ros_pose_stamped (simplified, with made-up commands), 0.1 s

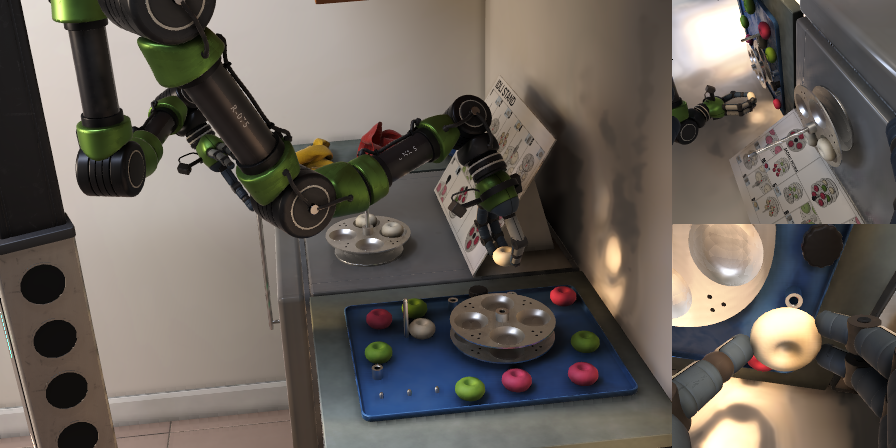R 627 -219 967, 18 -1 -98, 6 100 0, 37, tips 0 -27 146, 12 27 147, -12 27 147. L 345 299 986, 18 -92 -35, 30 39 -87, 126, tips 0 75 145, 12 -74 147, -12 -74 147. Base. Camera -230 -1378 1704, 38 82 -42, 89 -45 -7
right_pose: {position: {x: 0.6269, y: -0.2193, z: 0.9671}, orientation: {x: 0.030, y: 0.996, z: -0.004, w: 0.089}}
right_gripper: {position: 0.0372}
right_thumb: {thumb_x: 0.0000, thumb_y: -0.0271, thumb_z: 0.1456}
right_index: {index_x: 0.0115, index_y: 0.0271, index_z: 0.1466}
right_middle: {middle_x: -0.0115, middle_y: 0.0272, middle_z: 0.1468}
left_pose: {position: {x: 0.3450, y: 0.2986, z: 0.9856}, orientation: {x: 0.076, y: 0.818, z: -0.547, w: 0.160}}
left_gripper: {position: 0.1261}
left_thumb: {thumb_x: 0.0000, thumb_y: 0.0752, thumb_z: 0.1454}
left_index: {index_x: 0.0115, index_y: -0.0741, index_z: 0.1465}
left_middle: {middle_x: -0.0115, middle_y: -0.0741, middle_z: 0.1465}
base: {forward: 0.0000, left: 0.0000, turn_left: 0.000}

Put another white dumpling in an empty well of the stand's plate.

right_pose: {position: {x: 0.5937, y: -0.1616, z: 0.9721}, orientation: {x: -0.019, y: 0.996, z: 0.005, w: 0.088}}
right_gripper: {position: 0.0226}
right_thumb: {thumb_x: 0.0000, thumb_y: -0.0222, thumb_z: 0.1446}
right_index: {index_x: 0.0115, index_y: 0.0228, index_z: 0.1457}
right_middle: {middle_x: -0.0115, middle_y: 0.0228, middle_z: 0.1458}
left_pose: {position: {x: 0.3449, y: 0.2985, z: 0.9857}, orientation: {x: 0.076, y: 0.818, z: -0.547, w: 0.161}}
